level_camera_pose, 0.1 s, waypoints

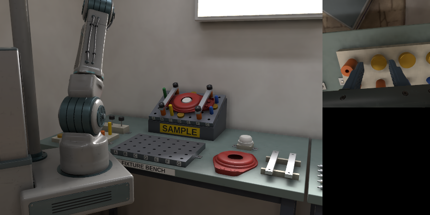R -337 406 1318, 1 100 -1, -90 1 43, 48. Base. Camera 455, 0 22 98, 100 0 0
R416601579501600499410501543048 B500500500

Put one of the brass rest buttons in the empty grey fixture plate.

R415604580500600500410500544048
